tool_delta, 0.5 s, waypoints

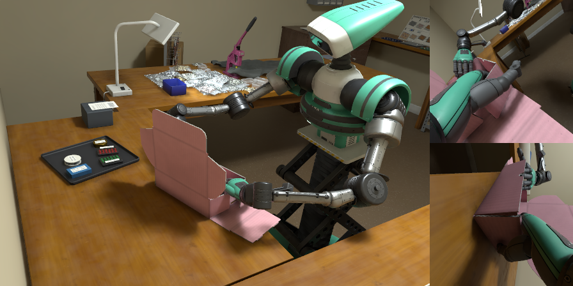R -99 679 1093, -42 76 -50, 72 -6 -69, 5, tips 12 44 122, 21 64 124, 4 65 125, -13 66 121, -27 67 109. L 122 702 963, -10 94 34, 40 35 -85, 6, tips 86 -73 78, 21 -92 126, 10 -96 123, -12 -96 121, -32 -89 109. Base. Camera 1525, 4 46 89, 100 -8 0

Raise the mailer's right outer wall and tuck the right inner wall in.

R542506467511497514495t505512495i500496499m500497499r500498499l500499500 L504500495499494497504t503503500i499500500m501500500r500500500l499498499 B500500500
